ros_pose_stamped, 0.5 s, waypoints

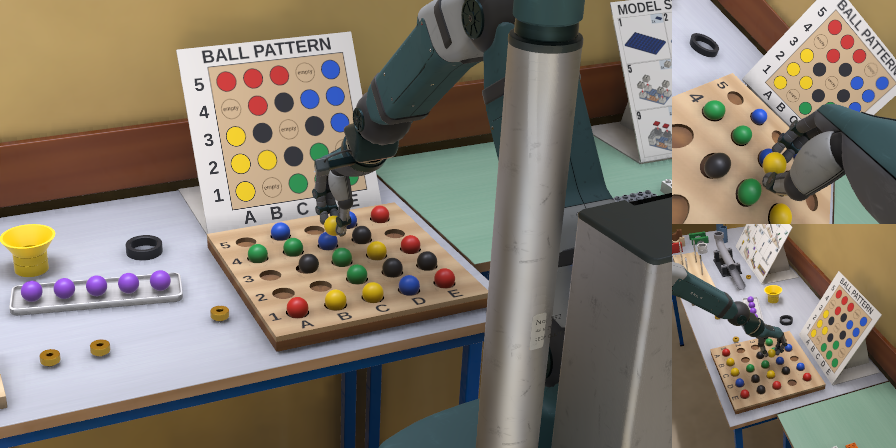R 644 -8 843, 3 0 -100, 100 -4 3, 24, tips 15 26 124, 24 66 125, 7 64 125. Base. Camera -686 645 1570, 80 -40 -44, -44 -90 1
pose: {position: {x: 0.6439, y: -0.0082, z: 0.8428}, orientation: {x: 0.720, y: 0.694, z: 0.009, w: 0.011}}
gripper: {position: 0.0241}
thumb: {thumb_x: 0.0155, thumb_y: 0.0256, thumb_z: 0.1242}
index: {index_x: 0.0238, index_y: 0.0655, index_z: 0.1255}
middle: {middle_x: 0.0068, middle_y: 0.0641, middle_z: 0.1250}
base: {forward: 0.0000, left: 0.0000, turn_left: 0.000}

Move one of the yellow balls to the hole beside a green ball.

pose: {position: {x: 0.6249, y: 0.0968, z: 0.8213}, orientation: {x: 0.654, y: 0.757, z: 0.009, w: 0.009}}
gripper: {position: 0.0093}
thumb: {thumb_x: 0.0156, thumb_y: 0.0326, thumb_z: 0.1231}
index: {index_x: 0.0235, index_y: 0.0636, index_z: 0.1247}
middle: {middle_x: 0.0062, middle_y: 0.0607, middle_z: 0.1240}
base: {forward: -0.0001, left: 0.0000, turn_left: 0.000}
